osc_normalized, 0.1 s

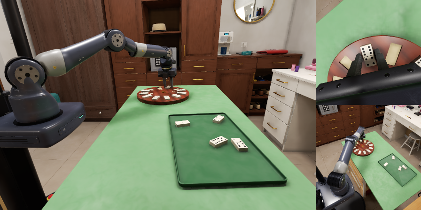R 557 535 37, 7 24 -97, 96 -28 0, 35. Base. Camera 583 -564 316, -9 93 -35, 100 8 -4

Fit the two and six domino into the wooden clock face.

[0.003, 0.000, 0.014, 0.000, 0.000, 0.000, 0.25, 0.000, 0.000, 0.000]
